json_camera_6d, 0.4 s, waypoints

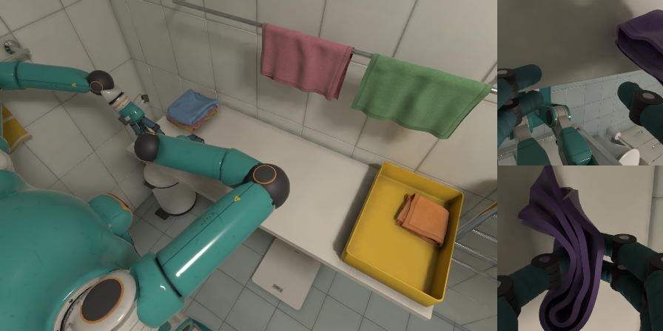R -161 -39 888, 30 1 95, 42 -90 -12, 7, tips 0 -12 144, 12 13 146, -12 13 146. L -305 -89 949, 55 65 53, 69 1 -73, 59, tips 0 39 145, 12 -38 147, -12 -37 147. Base. Camera 1667, -2 -61 -79
{"right": {"position": [-0.161, -0.039, 0.888], "rotation": [-0.855, -0.438, 0.277, 0.421, -0.899, -0.121], "gripper": 0.007, "thumb": [0.000, -0.012, 0.144], "index": [0.012, 0.013, 0.146], "middle": [-0.012, 0.013, 0.146]}, "left": {"position": [-0.305, -0.089, 0.949], "rotation": [0.477, -0.759, 0.443, 0.688, 0.008, -0.726], "gripper": 0.059, "thumb": [0.000, 0.039, 0.145], "index": [0.012, -0.038, 0.147], "middle": [-0.012, -0.037, 0.147]}, "base": [0.000, 0.000, 0.000]}

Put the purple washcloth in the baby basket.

{"right": {"position": [-0.149, -0.057, 0.876], "rotation": [-0.855, -0.439, 0.277, 0.422, -0.899, -0.121], "gripper": 0.000, "thumb": [0.000, 0.002, 0.137], "index": [0.012, 0.001, 0.141], "middle": [-0.012, 0.002, 0.141]}, "left": {"position": [-0.305, -0.089, 0.949], "rotation": [0.477, -0.759, 0.443, 0.688, 0.009, -0.726], "gripper": 0.060, "thumb": [0.000, 0.039, 0.145], "index": [0.012, -0.038, 0.147], "middle": [-0.012, -0.038, 0.147]}, "base": [0.000, 0.000, 0.000]}
